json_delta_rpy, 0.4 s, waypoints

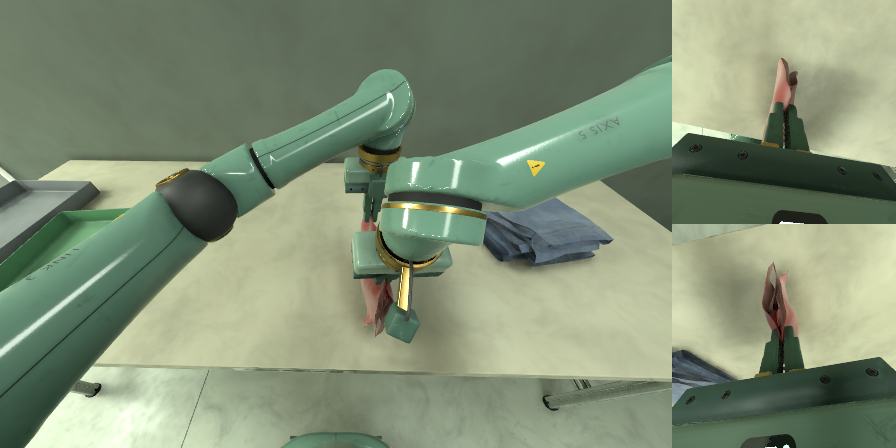R 368 -76 986, 26 1 -97, -3 100 0, 4. L 514 -72 985, -3 0 -100, 2 -100 0, 4. Base. Head 0 46. Camera 175 0 1307, 70 0 -72, 0 -100 0

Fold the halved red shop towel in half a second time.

{"right": {"position": {"x": 0.7, "y": -2.8, "z": 11.2}, "rotation": {"roll": 0.0, "pitch": 0.0, "yaw": -0.1}, "grip": 0.02}, "left": {"position": {"x": 0.2, "y": -3.4, "z": 11.7}, "rotation": {"roll": 0.0, "pitch": 0.1, "yaw": 0.0}, "grip": 0.06}, "base": {"forward": -0.2, "left": 0.0, "turn_left": 0.0}, "head": {"pan": 0.0, "tilt": 0.1}}
